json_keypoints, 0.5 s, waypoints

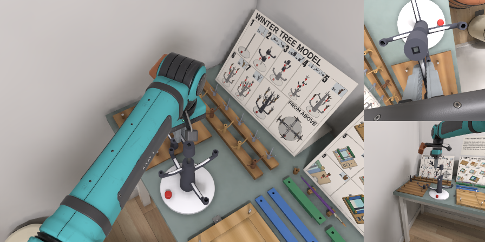R 515 -222 231, 2 1 -100, -46 89 0, 9. Base. Camera 66 -217 925, 58 -1 -81, -2 -100 0
{"arm": {"points": [512.1, -222.7, 351.1, 521.3, -234.6, 231.1, 507.8, -208.9, 231.1]}, "base": [0.0, 0.0, 0.000]}

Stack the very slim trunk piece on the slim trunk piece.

{"arm": {"points": [515.1, -222.7, 335.4, 519.3, -231.9, 215.4, 510.0, -214.0, 215.4]}}
